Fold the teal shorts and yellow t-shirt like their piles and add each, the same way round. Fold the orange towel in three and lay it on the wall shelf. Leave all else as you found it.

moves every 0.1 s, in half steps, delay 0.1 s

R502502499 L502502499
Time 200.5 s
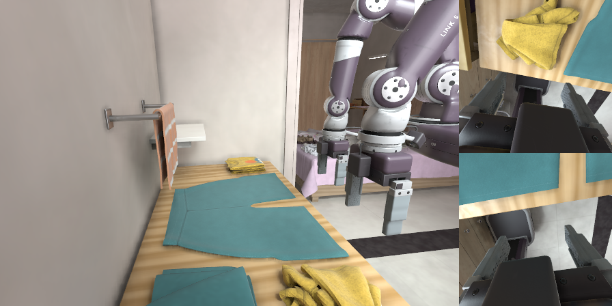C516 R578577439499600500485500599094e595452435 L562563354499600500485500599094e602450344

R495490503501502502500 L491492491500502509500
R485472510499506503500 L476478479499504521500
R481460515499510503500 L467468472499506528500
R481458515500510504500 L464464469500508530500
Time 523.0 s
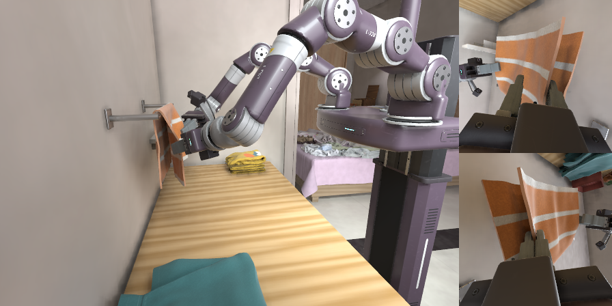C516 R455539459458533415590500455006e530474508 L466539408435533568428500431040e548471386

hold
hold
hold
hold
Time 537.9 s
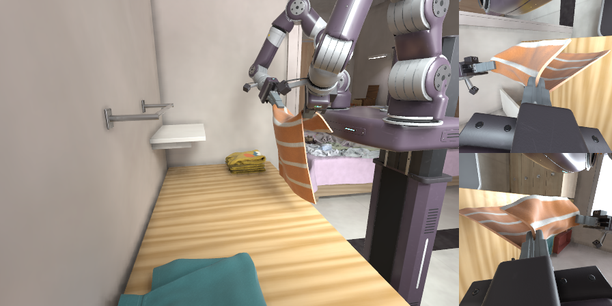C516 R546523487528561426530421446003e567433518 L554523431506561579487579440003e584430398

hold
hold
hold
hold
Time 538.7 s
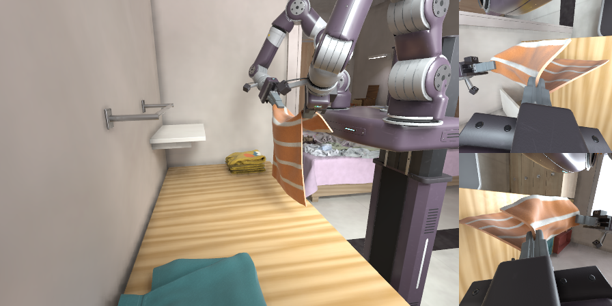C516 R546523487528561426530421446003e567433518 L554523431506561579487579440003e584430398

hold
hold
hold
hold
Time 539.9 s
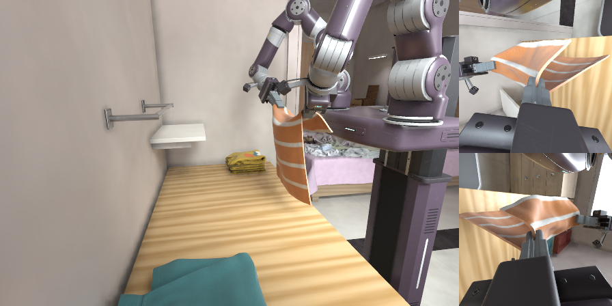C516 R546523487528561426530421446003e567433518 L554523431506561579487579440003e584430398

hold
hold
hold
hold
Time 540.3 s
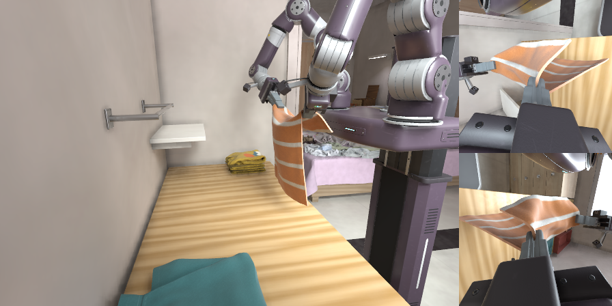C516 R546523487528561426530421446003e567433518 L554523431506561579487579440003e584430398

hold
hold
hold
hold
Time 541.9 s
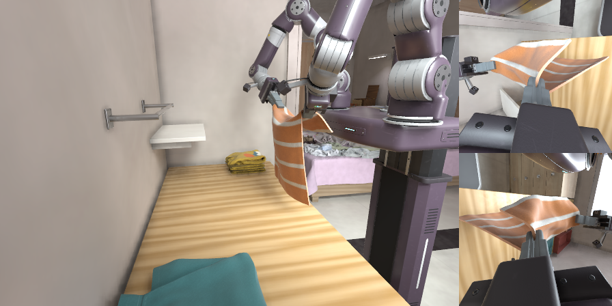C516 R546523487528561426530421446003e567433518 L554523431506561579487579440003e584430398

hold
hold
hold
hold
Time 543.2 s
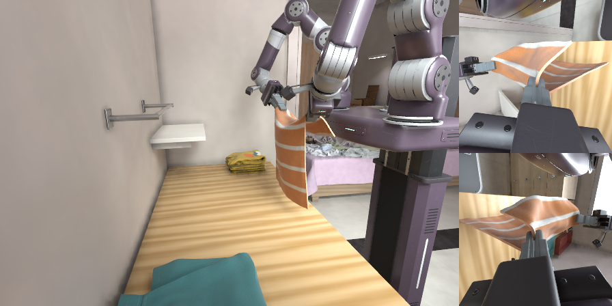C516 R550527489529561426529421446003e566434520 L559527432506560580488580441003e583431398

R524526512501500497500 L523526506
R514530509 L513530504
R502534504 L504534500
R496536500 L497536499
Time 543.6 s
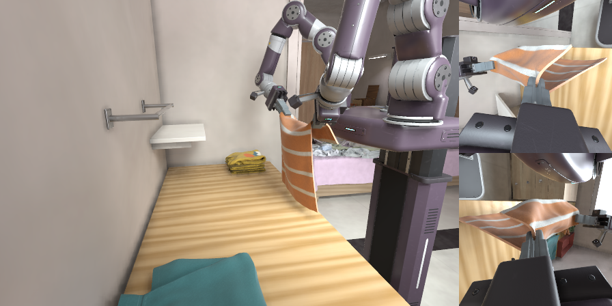C516 R554533491530560426528420446003e563438523 L563533434507561579489579440003e579435396

R495536498e470522511 L495536498
R487532498e469518509 L487532496e476524492
R478528498499500503500 L479528495
R474526498500500504500 L475526495499498503500
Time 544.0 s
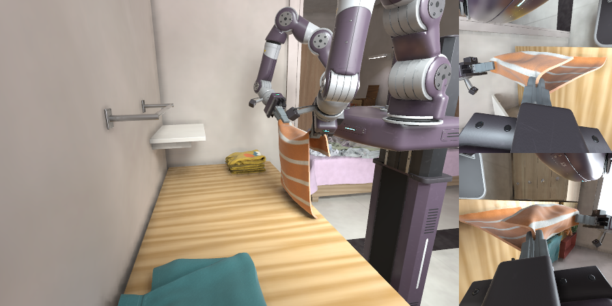C516 R551540491530560426528420446003e556442525 L560540433507561579489579440003e573440394

R473526496 L473526496500498504500
R475526495499502503500 L473526496
R473526496500502504500 L473526496499498503500
R474528498500500504500 L475528495498500505500
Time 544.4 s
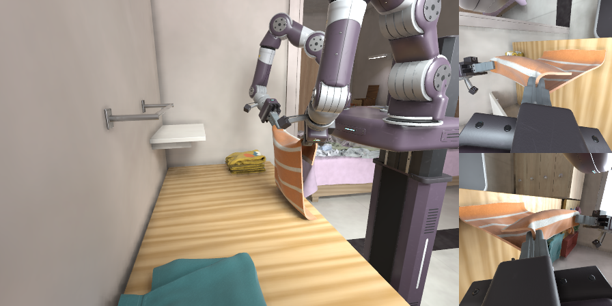C516 R545545490528561426530421447003e551447525 L554545432506561579487579440003e567445392

R476530497500500504500 L475532495498500505500
R473532496498502505500 L473532496500498504500
R473532496498502505500 L473532496500498504500
R473532496500502504500 L472532494498500505500
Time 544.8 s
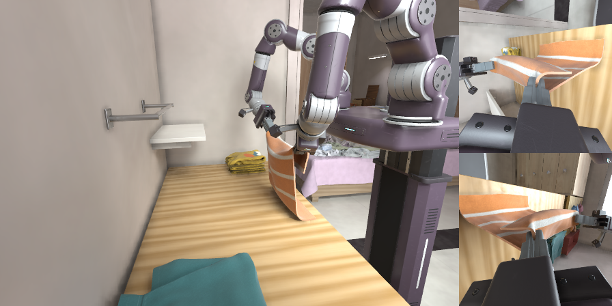C516 R539552489527561425533422447003e546453525 L548552431504561579485579440003e562451391

R473532496500500504500 L475530495498500505500
R476532497500500504500 L475530495498498505500
R474530498500502504500 L473532496498498505500
R473530496499502507500 L473532496
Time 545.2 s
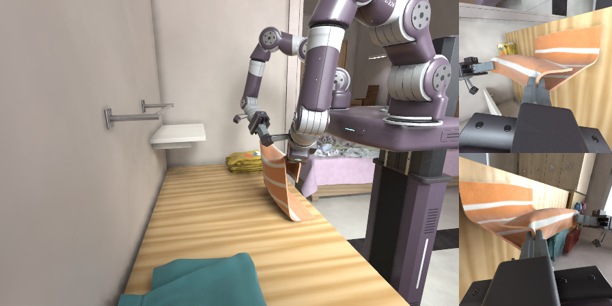C516 R533558488525562425535422448003e541459525 L542558430501562579482577439003e558457390

R473532496 L473532496500500504500
R475532495500500504500 L475530495498500505500
R475530495501500506500 L475530495498498505500
R476530497 L475530495498498505500
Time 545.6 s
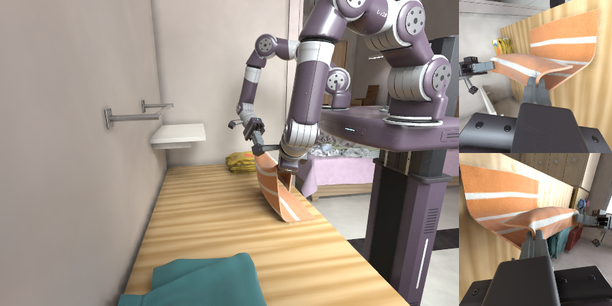C516 R527565487523562425538423448003e537466524 L536565429500562578480576439003e554464390

R477532499498500505500 L478532496498500505500
R477532499498500505500 L478532496498500505500
R478530498500502504500 L478530496
R478530496500502504500 L478530496500500504500
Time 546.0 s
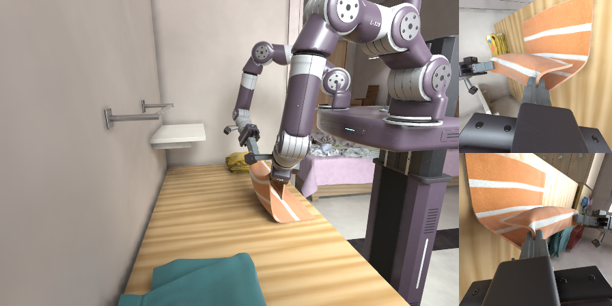C516 R521572487520562424540424448003e534473524 L529572428498563578477575438003e550470389

R478530496501500506500 L478530496498500505500
R478530498501500506500 L478530496498498505500
R478530498500500504500 L480530497498498505500
R478530498498500505500 L479530495498500505500
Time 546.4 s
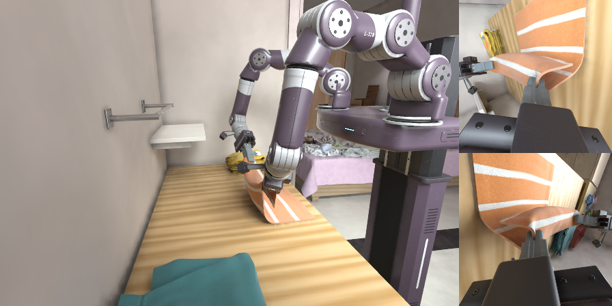C516 R515578486519563424543426449003e531479523 L524578427495563578475574438003e548477389

R478530498 L478530496500500504500
R478530496500502504500 L478530496500500504500
R478530496501502506500 L478530496498500505500
R478530498501500506500 L478530496498500505500
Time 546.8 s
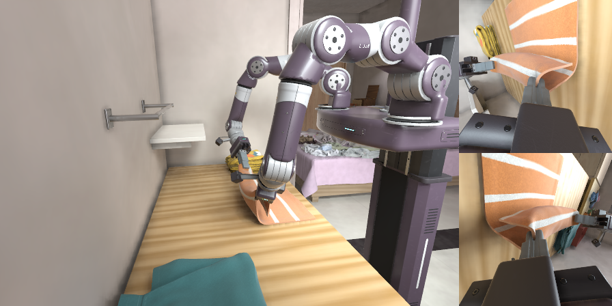C516 R510585485516563424545427449003e529487523 L519585426494563577472574438003e545484389

R478530498500500504500 L478530498498498505500
R477528499498500505500 L480528497498498505500
R478524498 L479524495
R480524497500502504500 L479522495500500504500
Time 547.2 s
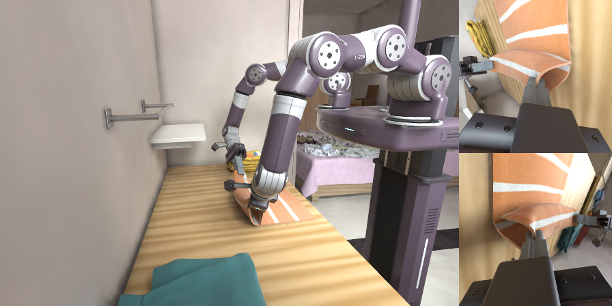C516 R505590484515563424547427450003e527494522 L514590426492563577471572437003e544491389

R478524498501502506500 L480524497498500505500
R478524498 L479524495498500505500
R480524497500500504500 L478524496
R480524497500500504500 L478524496500500504500
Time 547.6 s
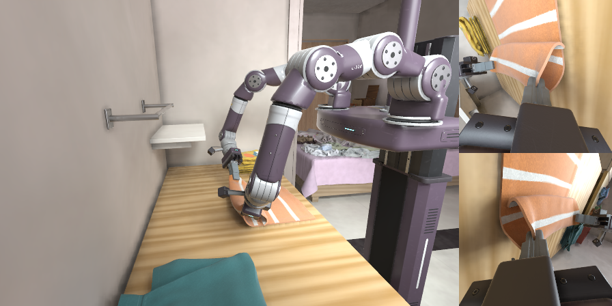C516 R501595484513563424548428449003e527500521 L509595425491563577469572437003e543498389

R478522498500500504500 L480522497498500505500
R480520497500500504500 L482520496
R481518499500500504500 L482518496499498503500
R481516499 L482516496500498504500
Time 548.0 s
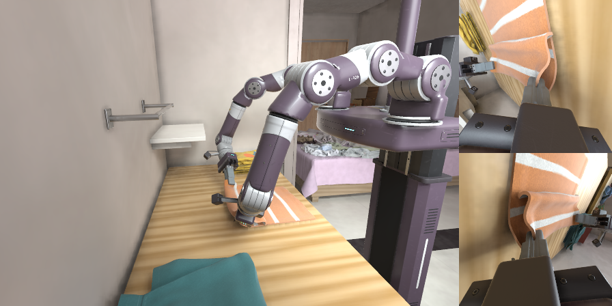C516 R496599483512563423550430450003e526507521 L505600424489563577467571437003e542504389

R483514498499500503500 L483514498
R490508498 L490508498499500503500
hold
hold
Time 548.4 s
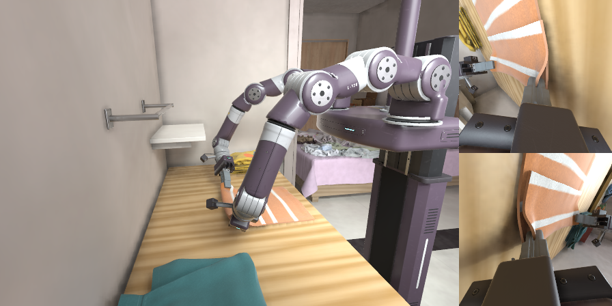C516 R493602482511563423551430450003e526510520 L501602424488563577467570437003e542506389

hold
hold
hold
R501502502501500502500
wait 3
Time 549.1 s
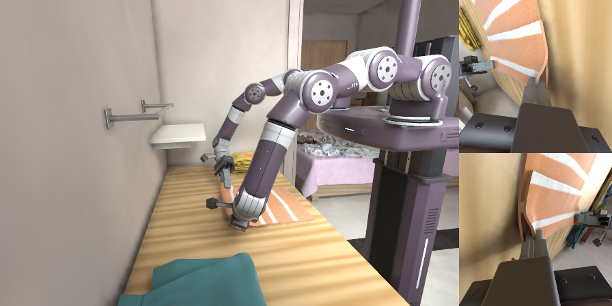C516 R492602483511563423551430450003e526510520 L502602424488563577466570437003e542506389

R502500499500500500515 L502502499498500501515
R502500499500500500513 L502502499498500501513
hold
hold
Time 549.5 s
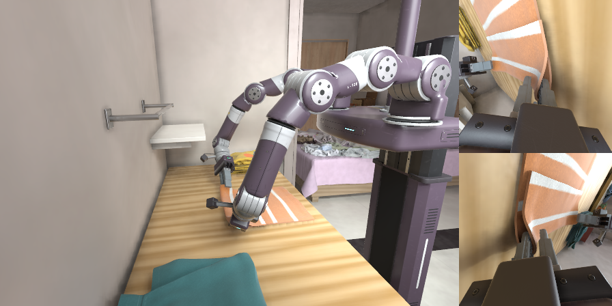C516 R492602482511563423551430450016e526510520 L502602424487564576466569436016e542506389

R503500501 L503500501
R507496501 L507496501
R509492509 L511492494
R507486521 L510486481
R502482530 L512482471
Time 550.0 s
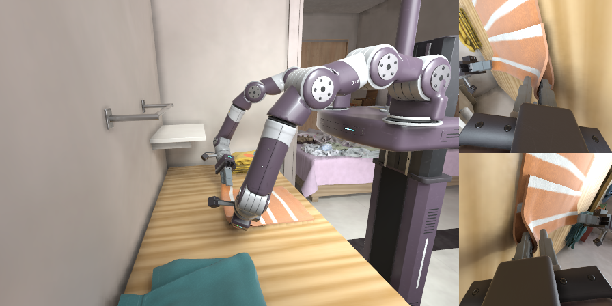C516 R494600485510563423551430450016e527507522 L503600422487564576466569436016e543504388

R502482530 L512482471
R507480526 L515482477
R515482517 L520482490
R523482509 L523482497
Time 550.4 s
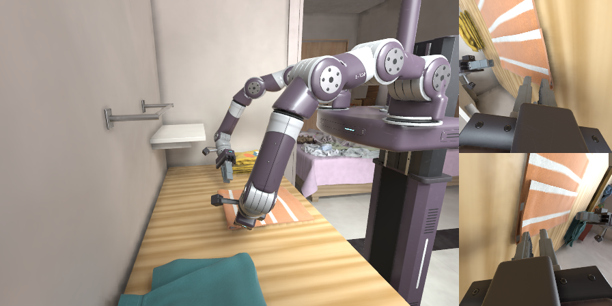C516 R495595490510563423551430450016e527503525 L506595417487564576466569436016e544499384

R525482505 L525482500
R525482505 L525482500
R525482505 L525482500
R519486506 L521488501
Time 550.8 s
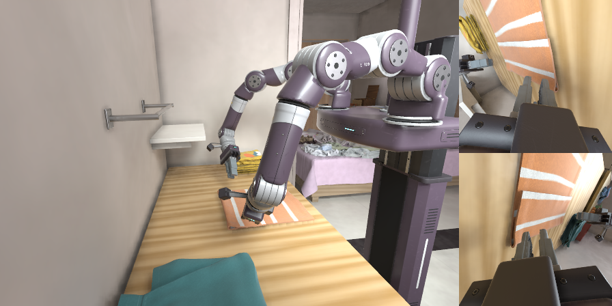C516 R500591492510563423551431449016e528496527 L511591417487564576466569436016e546492383

L510496502
R503500501
hold
L502500499
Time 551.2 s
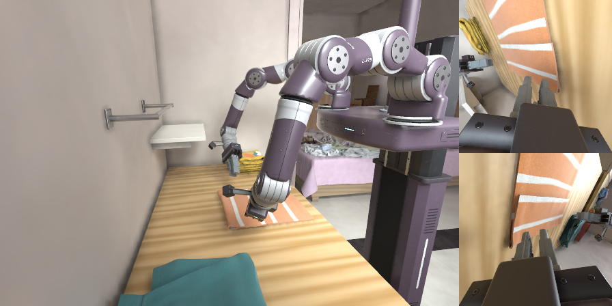C516 R501590492511563423551430450016e529495527 L512591417487564576466569436016e546491383

hold
hold
L502500499
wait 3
R506500499501510497538 L506500503502490495538
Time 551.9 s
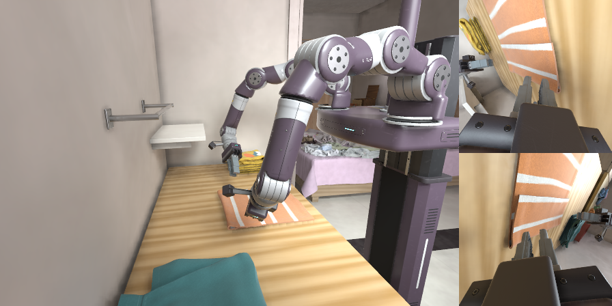C516 R501590492511563423551430450016e529495527 L513590417487564576466569436016e546491383

R512498496502522495500 L511498508503480492500
R514498497503526492500 L514498509502476490500
R514498497503526492500 L513498507502476490500
R512496498503526492500 L512498505502476490500
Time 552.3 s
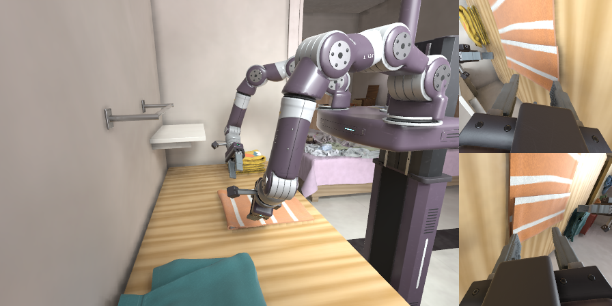C516 R503590492502564423539429442054e530490528 L515590419480564575480572434054e547488384

R512496498503526492500 L512496505500476491500
R514498497503524492500 L512496505500476491500
R512498498503524492500 L513498507499476489500
R512496498503524492500 L512498505499476489500
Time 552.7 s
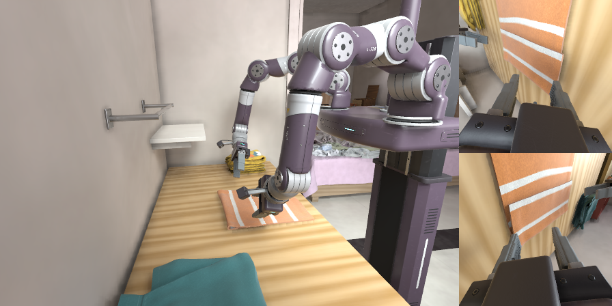C516 R506589491491566425523428434054e532486528 L517589420471565570498573432054e548484385

R512496498503526492500 L512498505502476490500
R512498498503526494500 L513498507502478490500
R512498498503524494500 L513498507500478491500
R514498497503524492500 L512498505500476491500
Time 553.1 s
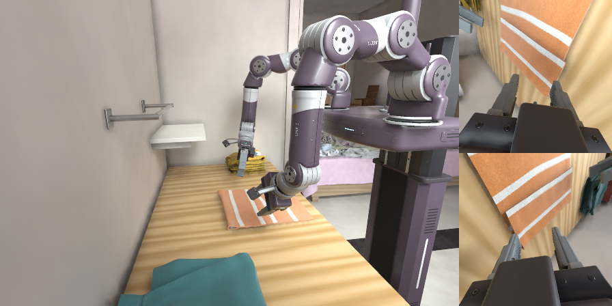C516 R508588491480568430505429430054e534482527 L519588421464567565516573433054e549481387

R514498497503526492500 L512498505500476491500
R512498498503526492500 L514498506500476491500
R513498500503524492500 L513498504500476491500
R513498500503524492500 L512498505502476490500
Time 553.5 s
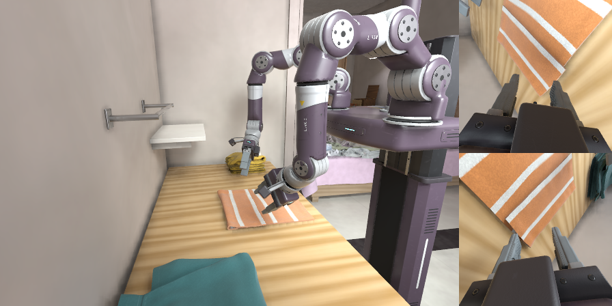C516 R511587490471571436487430429054e536478525 L521587422458570558533571438054e550478390

R513498500503526492500 L512500505502476490500
R513500500503526492500 L512498505500476491500
R513500500503524492500 L513498504499476489500
R515498499504524491500 L513498504499476489500
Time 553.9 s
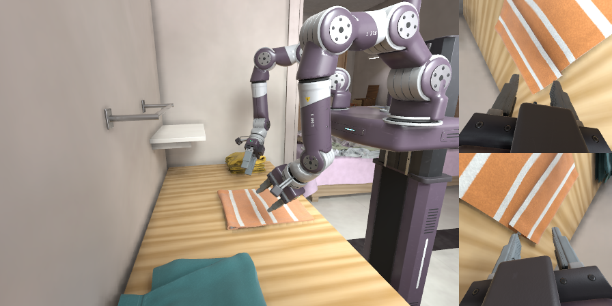C516 R513587490464574443469433432054e538475522 L524586423453573550549568446054e551475395

R513498500505526493500 L513500504500476491500
R515500499503526494500 L513500504500476491500
R515500499503524492500 L514498506500476491500
R513498500503524492500 L514500506502476490500
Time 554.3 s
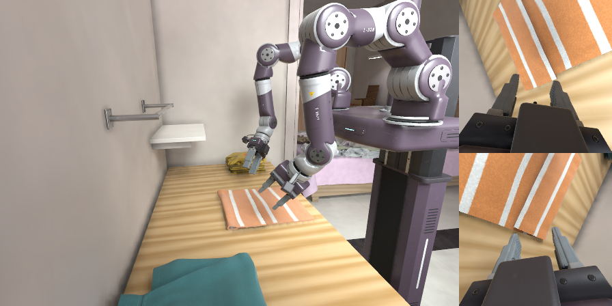C516 R516586490458578453453437438054e540472517 L526586424450577541564564457054e552473401

R514498502503526492500 L513500504502476490500
R515500499503526492500 L513500504500476491500
R515500499503526492500 L513498504500476491500
R516498501503526492500 L513498504499476489500
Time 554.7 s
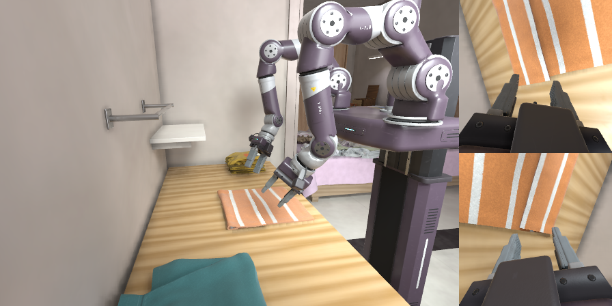C516 R519585490455581463438442448054e541470512 L529585425449580532575559471054e553470407

R514498502503524494500 L513500504499476489500
R515500499505524493500 L514500506500476491500
R515500499504526491500 L516500505500476491500
R516498501503526492500 L513498504500476491500
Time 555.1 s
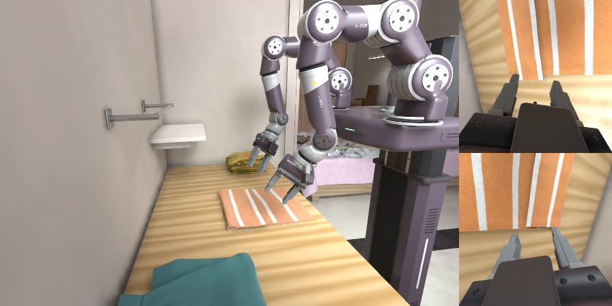C516 R522584490454585473425447460054e543467505 L532584427450584523583553486054e554468414

R516500501503524492500 L513498504500476491500
R516500501503526492500 L516500505499476489500
R516498501503526492500 L514500506500476491500
R516498501503524492500 L516500505502476490500
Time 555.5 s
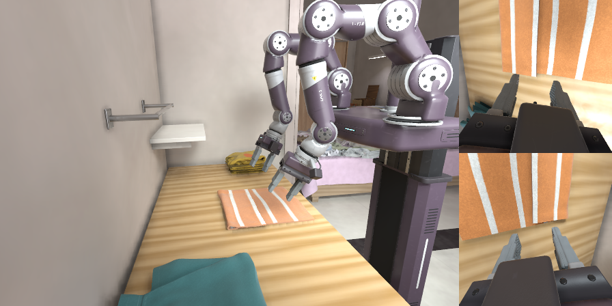C516 R525584490455588484416452475054e545464498 L535584428453587514588547502054e556465421

R518500500504524491500 L518500504501478488500
R525506496503514489500 L523506510498486488500
R534514491503504485500 L529512517499496485500
R537516492503500485500 L533514519499500485500
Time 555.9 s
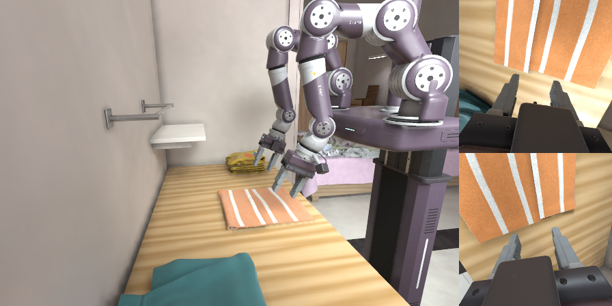C516 R530584490460591492410459486054e546463492 L539584430460591508591539514054e557463427

R536514490502500486500 L532516517499500485500
R536514490501500484500 L533516519500500482500
R537516492502500483500 L533516519500498482500
R538516491502498483500 L533514519500498482500
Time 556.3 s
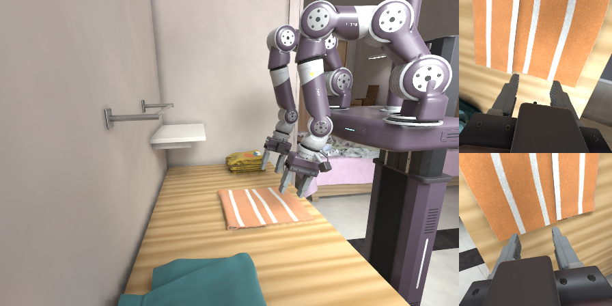C516 R538587488471596493405471486054e547464489 L546587434471595508595528514054e558464432

R538516491501498484500 L532514517498500483500
R537520492502500483500e500504496 L532520515496500484500e490512528
R536524495504500482500 L534526514496500484500
R536526495504500482500 L534526514495500482500
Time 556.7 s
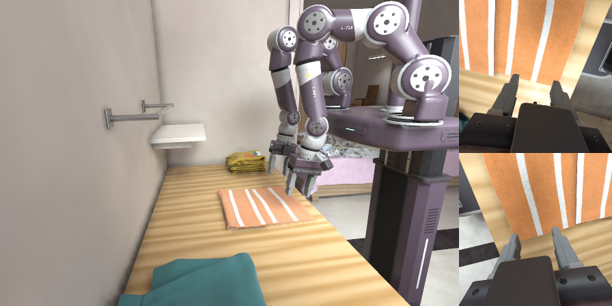C516 R546590486484599495403483485054e547466485 L553590438484599505598515514054e557466438

R536526495504500482500 L534526514495498482500
R537526497507500483500e476524472 L534526514493498483500e502510512
R535524498505500484500 L532524513494500485500
R521516498503500489500 L520516508497500490500
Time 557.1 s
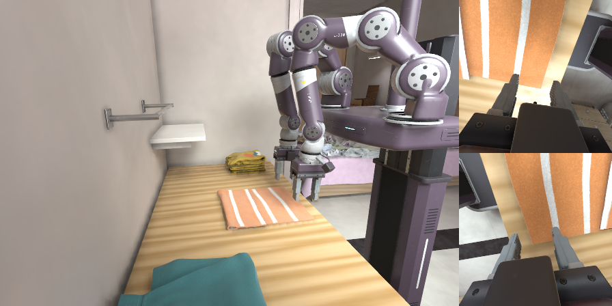C516 R554596485497600500401497484054e544471480 L560596441497600501599503515054e558470444

L508506503
hold
hold
hold
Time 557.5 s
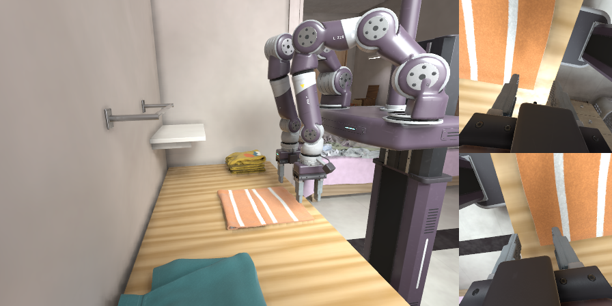C516 R555597485500600501401500484054e543472479 L562597441500600500599500515054e558471444

hold
L500504500
R502502499 L499504503
L501504502
hold
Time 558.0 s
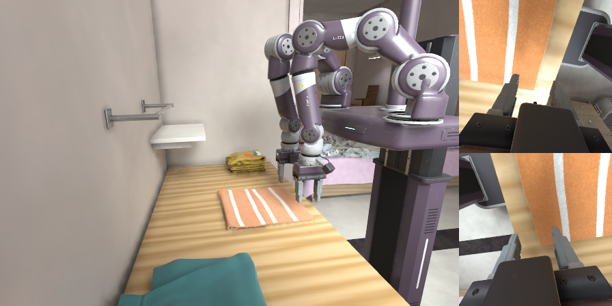C516 R555597485500600500401500484054e544472479 L562597442500600500599500515054e558471444

hold
hold
R500512500 L500512500
R501522502 L498520501
R499526503498502501500 L499524503
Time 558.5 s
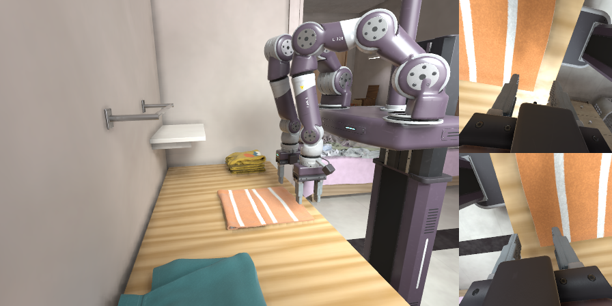C516 R555599485500600501401500484054e543474479 L562599442500600500599500515054e557473444

R499526503 L501524502
R498524501 L501524502
R500524500e498512501 L501524502e487522509
R498524501e491524500 L501524502e492512506
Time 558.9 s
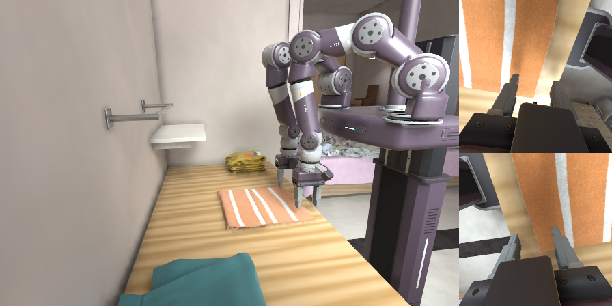C516 R555604485500600500401500485054e541479480 L561604442500600500599500515054e555478446

R499524503 L501522502e493520504
R501514502 L500514500500500500500
hold
hold
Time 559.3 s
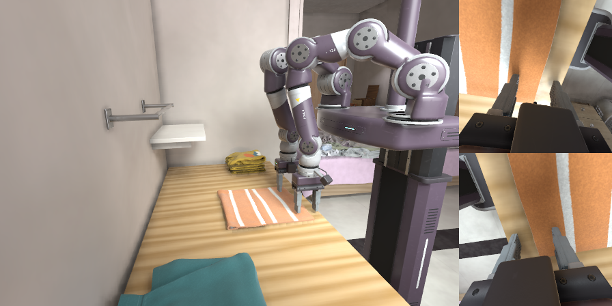C516 R555607486500600500401500485054e540482480 L561607442500600500599500515054e554481447

hold
hold
R500506500 L500504500
R502508499 L500506500
R503506501 L502508499
